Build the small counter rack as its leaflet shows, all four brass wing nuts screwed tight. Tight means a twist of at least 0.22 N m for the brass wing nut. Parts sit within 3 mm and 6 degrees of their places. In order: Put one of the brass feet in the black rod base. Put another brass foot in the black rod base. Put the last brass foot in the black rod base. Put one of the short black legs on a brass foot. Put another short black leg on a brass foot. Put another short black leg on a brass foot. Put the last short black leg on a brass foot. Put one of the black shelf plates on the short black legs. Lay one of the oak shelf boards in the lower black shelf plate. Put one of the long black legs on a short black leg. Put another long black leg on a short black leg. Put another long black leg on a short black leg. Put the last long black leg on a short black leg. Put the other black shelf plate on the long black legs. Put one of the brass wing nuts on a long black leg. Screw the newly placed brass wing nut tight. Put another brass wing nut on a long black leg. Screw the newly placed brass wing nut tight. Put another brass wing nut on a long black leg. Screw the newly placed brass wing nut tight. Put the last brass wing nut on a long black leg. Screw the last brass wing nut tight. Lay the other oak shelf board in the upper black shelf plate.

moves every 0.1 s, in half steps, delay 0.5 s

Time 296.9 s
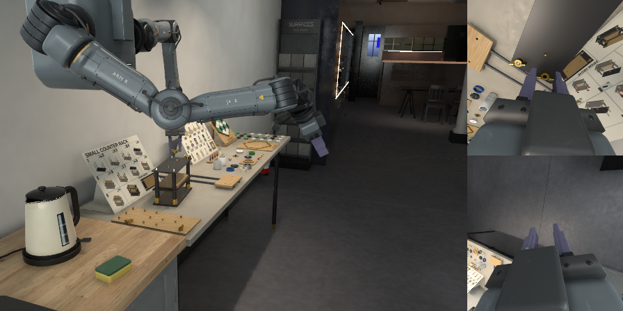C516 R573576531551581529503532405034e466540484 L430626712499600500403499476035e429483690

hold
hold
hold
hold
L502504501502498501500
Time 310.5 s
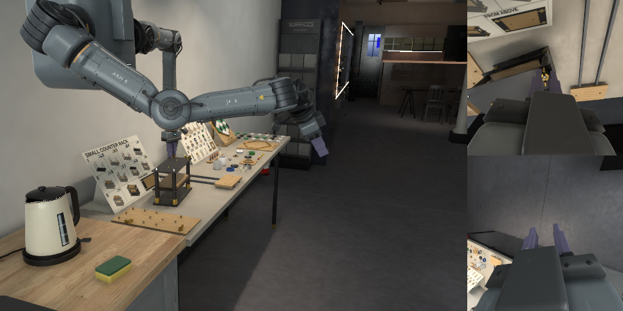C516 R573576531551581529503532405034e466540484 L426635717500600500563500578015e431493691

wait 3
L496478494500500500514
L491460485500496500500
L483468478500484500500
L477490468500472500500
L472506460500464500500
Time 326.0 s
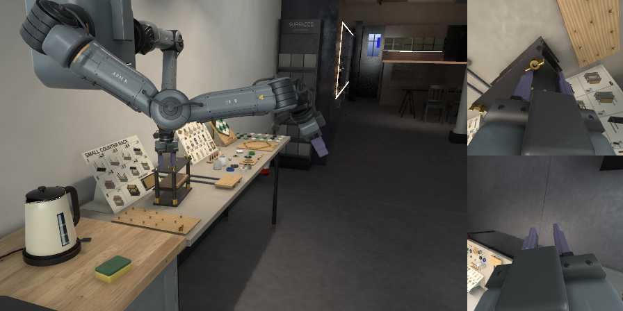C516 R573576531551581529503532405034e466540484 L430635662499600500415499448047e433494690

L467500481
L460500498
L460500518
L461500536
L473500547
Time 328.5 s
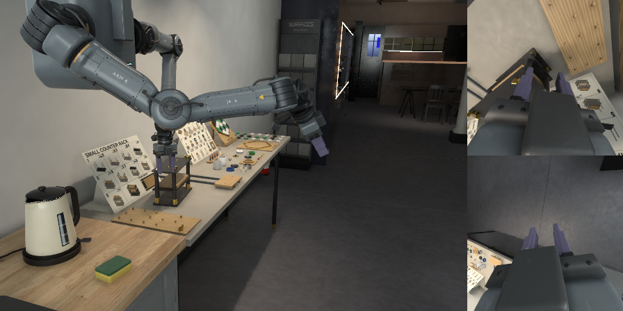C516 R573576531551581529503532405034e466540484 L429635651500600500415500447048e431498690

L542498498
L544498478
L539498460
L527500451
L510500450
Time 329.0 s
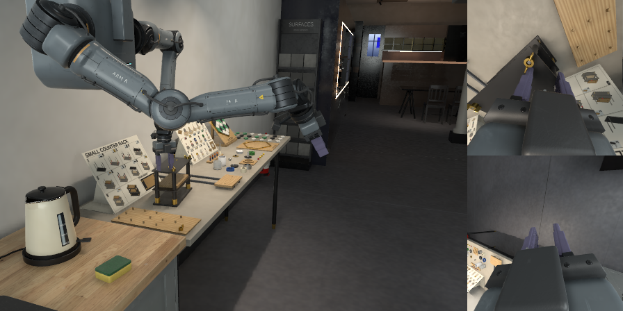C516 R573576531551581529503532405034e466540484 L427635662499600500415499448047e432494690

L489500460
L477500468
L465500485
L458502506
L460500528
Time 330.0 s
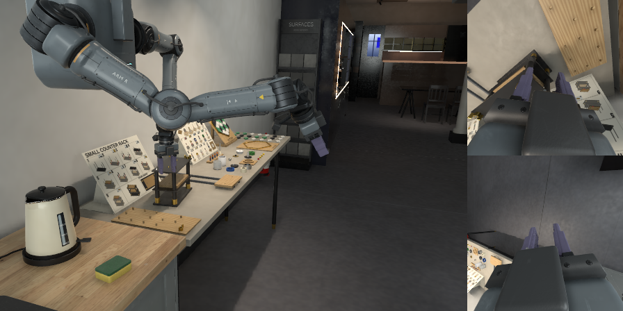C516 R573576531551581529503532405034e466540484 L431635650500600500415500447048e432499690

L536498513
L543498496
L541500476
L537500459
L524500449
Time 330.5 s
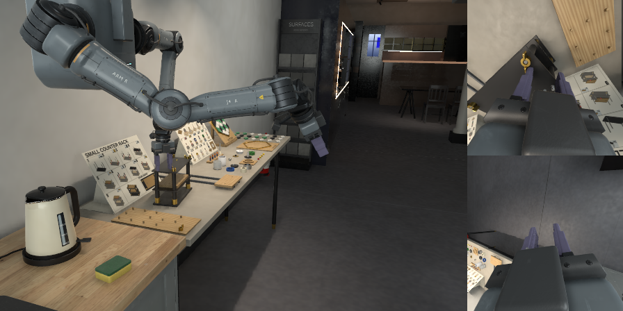C516 R573576531551581529503532405034e466540484 L426635661499600500415499448047e432494690

L507500453
L503500477
L512500507
L511500531
L499500543
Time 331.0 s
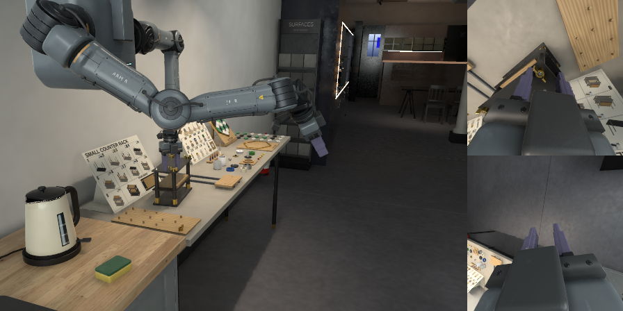C516 R573576531551581529503532405034e466540484 L436635658499600500415500447048e433495690

L492500534
hold
hold
L501500498500500500460
L500500500500500500460
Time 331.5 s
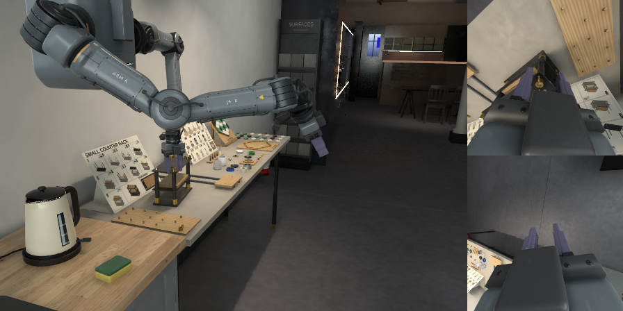C516 R573576531551581529503532405034e466540484 L438635657499600500415500447048e433496690

L500500500500500500460
L500500500
hold
L500500500500500500460
L500500500
hold
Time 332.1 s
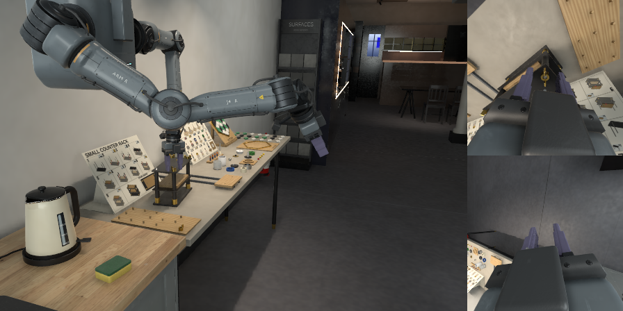C516 R573576531551581529503532405034e466540484 L437635660499600500415500447048e433495690

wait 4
L502500501
hold
hold
L502502501500546500500
L502502501500592500500
L501502503500606500500
L503502503501608498500
L503502503501610498500
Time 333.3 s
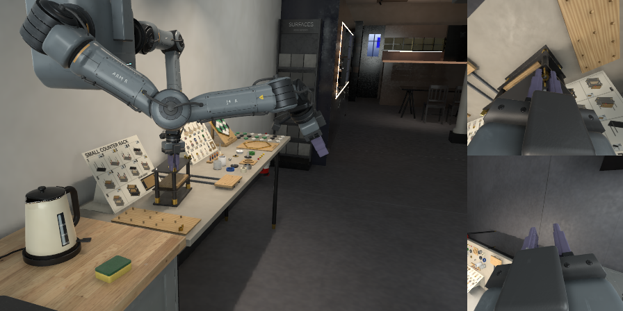C516 R573576531551581529503532405034e466540484 L437635660499600500415500447016e433495690

L504500502500608500500
L506500502500608500500
L506500502498606499500
L506500502499594497500
L506500501501580498500
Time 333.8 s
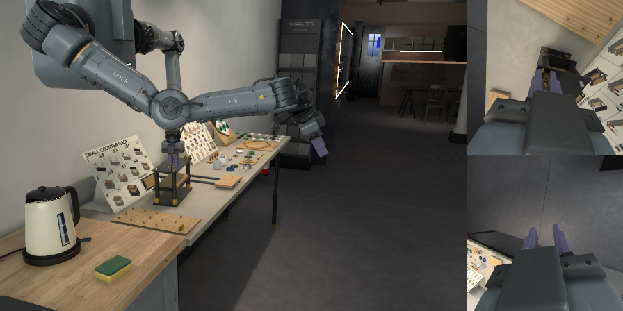C516 R573576531551581529503532405034e466540484 L437635660499600500402499519015e433495690

L506500501501574498500
L506500501499572497500
L506500501499572497500
L506500501499572497500
L507500499501572498500
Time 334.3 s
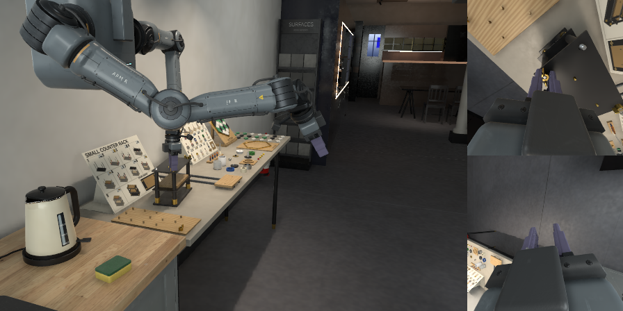C516 R573576531551581529503532405034e466540484 L437635660499600500460500592015e433495690

L507500499501570498500
L505500498498554499500
L505500498498538499500
L502500501500486500500
hold
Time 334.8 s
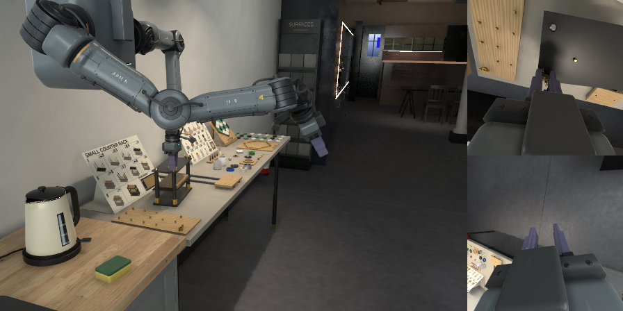C516 R573576531551581529503532405034e466540484 L437635660500600500526500596015e433495690

hold
hold
hold
L502500501501498498521
hold
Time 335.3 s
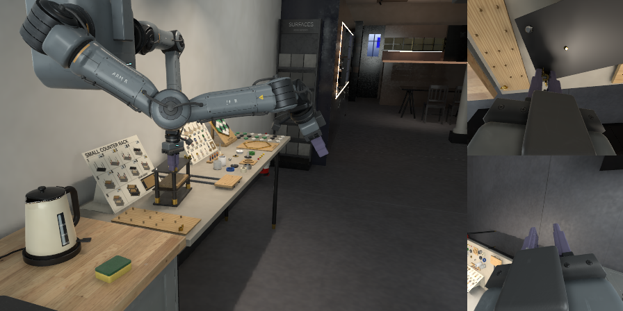C516 R573576531551581529503532405034e466540484 L437635660500600500552500585016e433495690

hold
hold
L498500499
hold
hold
hold
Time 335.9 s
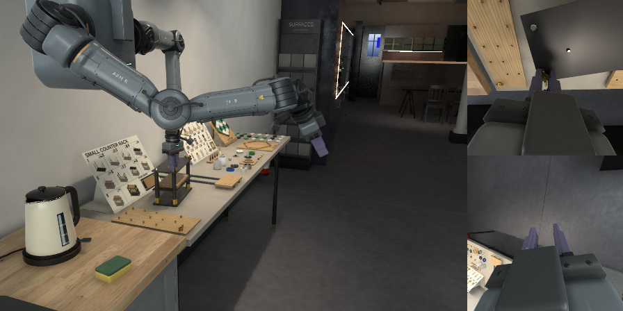C516 R573576531551581529503532405034e466540484 L437635660500600500551499586020e433495690

L498476495
L496454485499500502514
L488462458
L478486423
L476516407500498500500
L484538410501494498500
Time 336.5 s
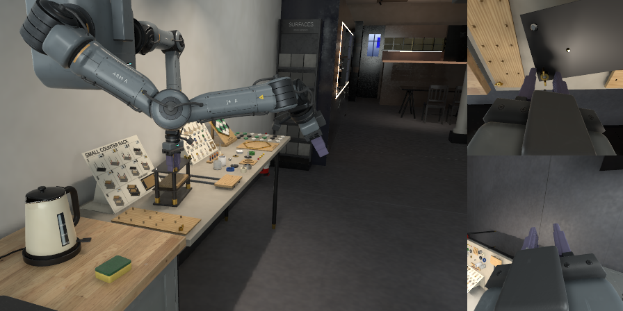C516 R573576531551581529503532405034e466540484 L437634660500600501551499586036e433495690

L492550412500494500500
L501552416500494500500
L516552418500494500500
L529552421500492500500
L541552424500492500500
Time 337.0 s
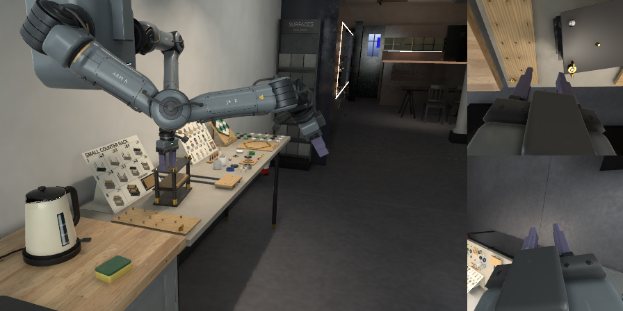C516 R573576531551581529503532405034e466540484 L433631643500600501550500587050e433496690

L547552426500492500500
L548550429500494500500
L547550431500494500500
L546550433500492500500
L545546436500492500500
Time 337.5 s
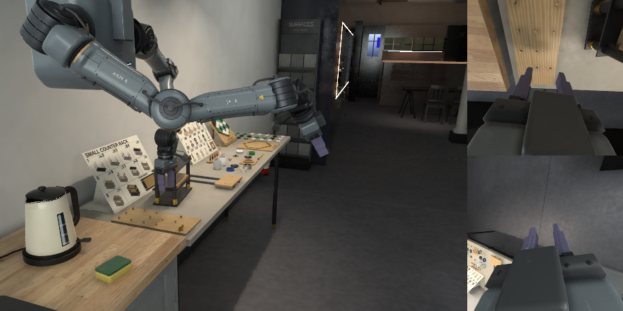C516 R573576531551581529503532405034e466540484 L437645620500600500544500590050e426526685

L535536450500494500500
L523524466
L512512483
L504506491
L502502496
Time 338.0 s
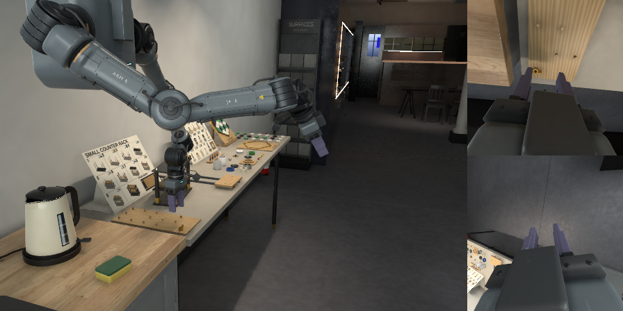C516 R573576531551581529503532405034e466540484 L450659601500600500537500593050e426550669

hold
hold
L499522502500498500500
L499546502
L498548499
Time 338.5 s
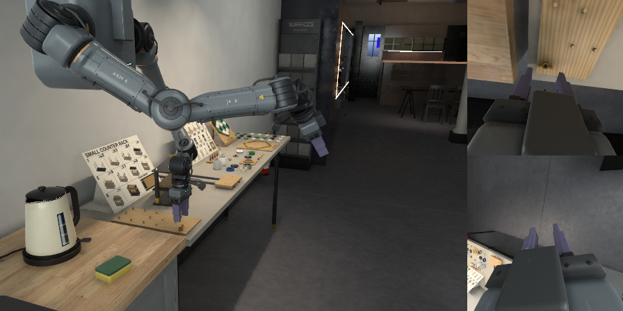C516 R573576531551581529503532405034e466540484 L454664594500600501536500593050e429558660

L500538500
L499526502
L500514500
L501506498
hold
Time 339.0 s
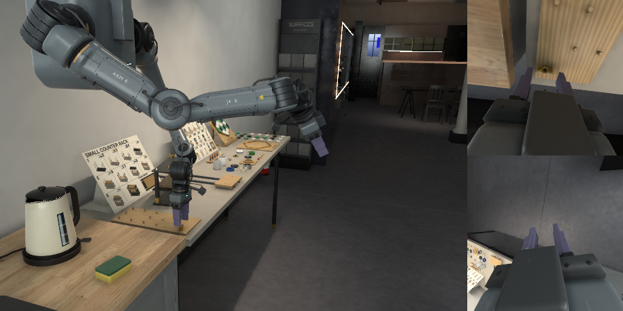C516 R573576531551581529503532405034e466540484 L454671594500600501535499594050e429560658

L500500500
L499500502500500500460
L500500500500500500460
L500500500500500500460
hold
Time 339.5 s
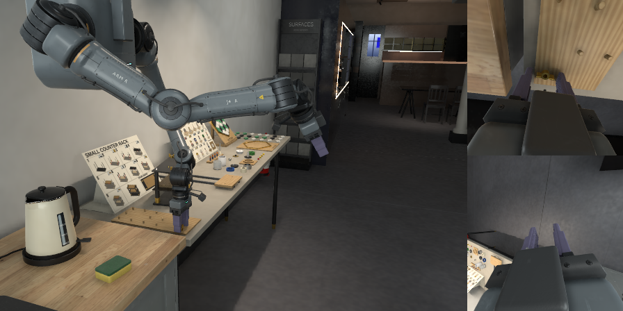C516 R573576531551581529503532405034e466540484 L454676594500600501535499594050e429562655

L500500500500500500460
hold
hold
hold
hold
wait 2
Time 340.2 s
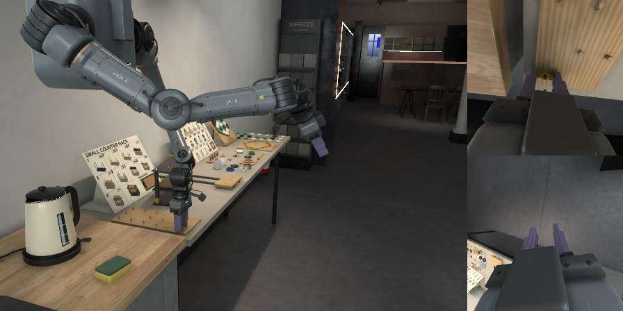C516 R573576531551581529503532405034e466540484 L454676594500600501535499594035e429562655

L498476506
L495454511500498500500
L491454520500484500500
L486466522500470500500
L484472528500466500500
L482476532500464500500
L481478535500464500500
L481478535500464500500e470474529
L482478536500464500500
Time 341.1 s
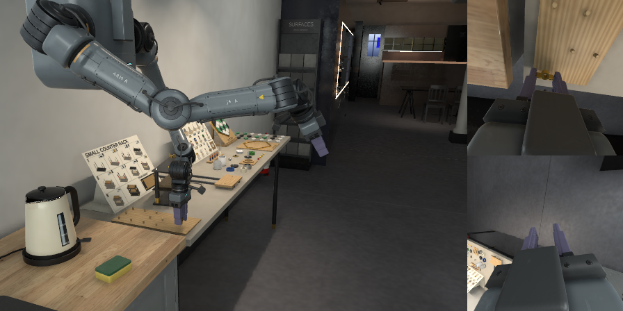C516 R574576531551581529503532405034e466540484 L453668597500600500530500595035e428558660

L480480537500462500500
L480480537500462500500
L481480535500464500500
L482480536500464500500
L482478536500464500500
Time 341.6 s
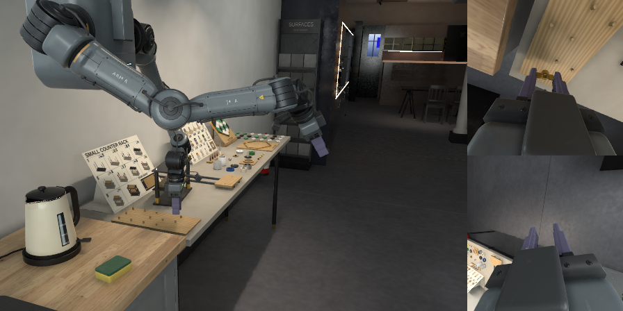C516 R573576531551581529503532405034e466540484 L448661605500600500496500600035e421551668

L481478535500464500500
L481478535500464500500
L481478535500464500500
L481478535500464500500
L481478535500464500500
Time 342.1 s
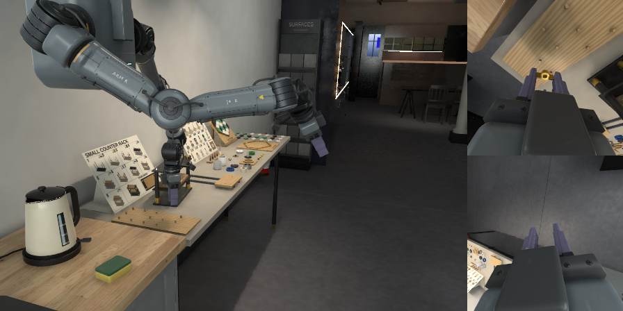C516 R573576531551581529503532405034e466540484 L443656615500600500461500592035e416542676

L481480535500464500500
L481480535502464501500
L481478533502464501500
L481478535500462500500
L480478537500464500500
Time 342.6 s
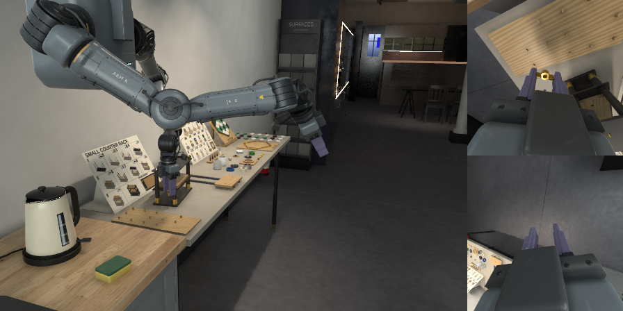C516 R573576531551581529503532405034e466540484 L438649625500600500432500573035e414531683

L482478536500464500500
L483478534500464500500
L481478535500464500500
L481480535500464500500
L481480535500464500500
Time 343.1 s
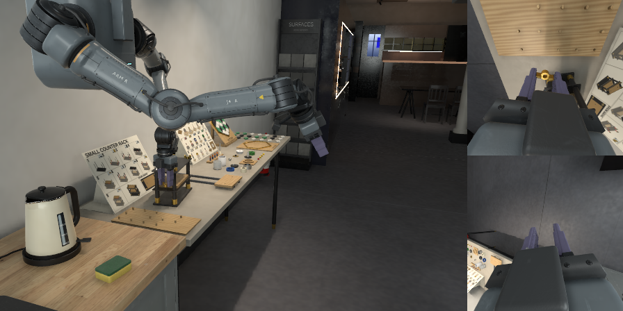C516 R573576531551581529503532405034e466540484 L432643635500600501411499545035e417518688

L481480535500464500500
L480478537500464500500
L480478537500464500500e532464496
L481478535500462500500e520468498
Re500500500 L481480535500462500500e519470495
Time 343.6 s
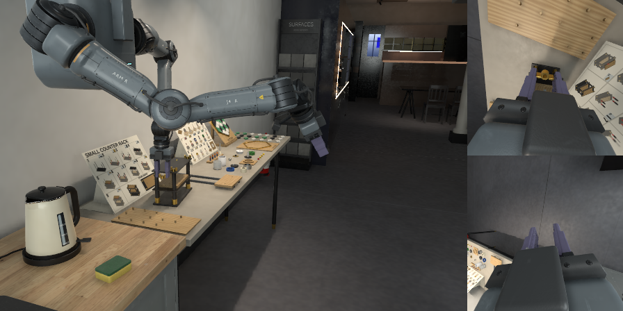C516 R573576531551581529503532405034e466540484 L427637645500600501401500512035e426505691

L481480535500464500500e521474492
L482480536500466500500
L485490530500470500500
L488504523500478500500
L493510510500488500500
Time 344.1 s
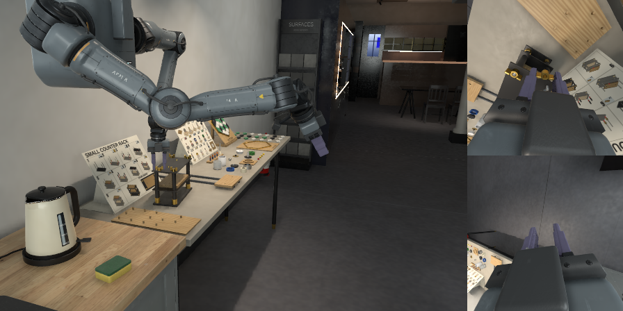C516 R574576531551581529503532405034e466539484 L422631655499600500403499476035e436494690

L498510504
hold
hold
hold
L500502500
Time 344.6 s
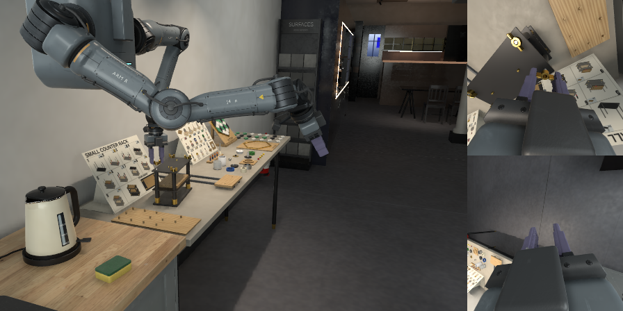C516 R573576531551581529503532405034e466540484 L417628663499600500414499449035e440490689

L497506503498500499500
L495508502
L497508501498500499500
L499508502
L500510500
L500510500
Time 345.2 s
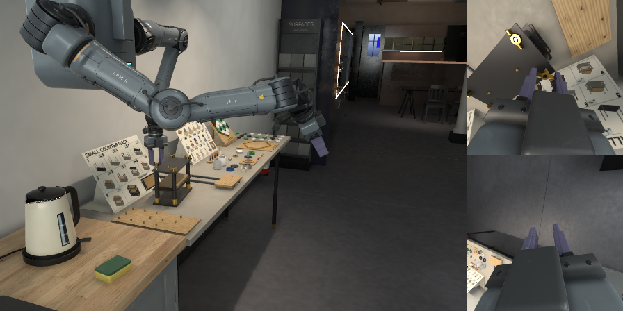C516 R573576531551581529503532405034e466540484 L417630664499600500415500447035e438491689

L500510500
L500510500
L500510500
L500500500
hold
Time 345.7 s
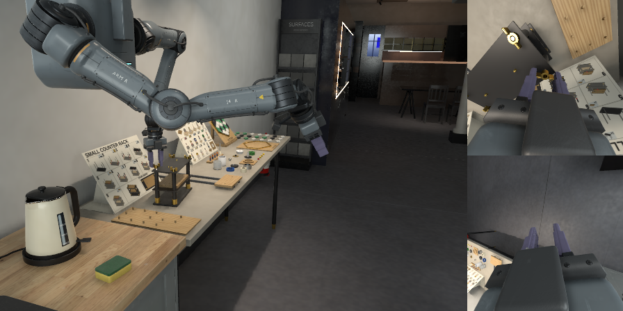C516 R573576531551581529503532405034e466540484 L416633664500600499415499447035e436493690

hold
hold
hold
hold
L500500500500500500514
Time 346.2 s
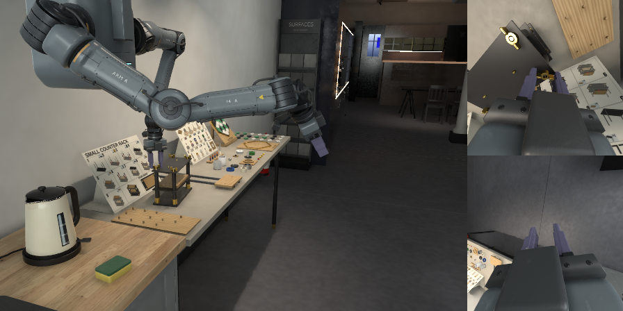C516 R573576531551581529503532405034e466540484 L416634664500600499415499447035e435494690

L500500500500500500513
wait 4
L502500496
L508500486502500501500
L514502473
L511504463502500501500
